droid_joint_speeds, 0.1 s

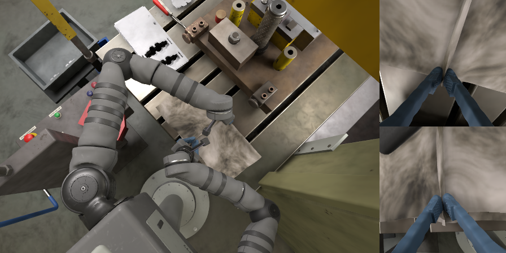R joints 57 -7 -90 111 81 -133 -26, 347 180 21, 44 15 -89, 5 -99 -15, 2. L joints 81 46 -96 114 -137 88 47, 515 173 22, 22 -6 -97, -2 100 -6, 3. Camera 259 110 947, 13 14 -98, 74 -68 0

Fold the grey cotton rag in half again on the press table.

[-0.23, 0.66, 0.34, 0.52, -0.79, 1.44, -1.05, 0.96, 0.04, 0.29, 0.16, 0.16, 0.29, -0.27, -0.11, 0.96]
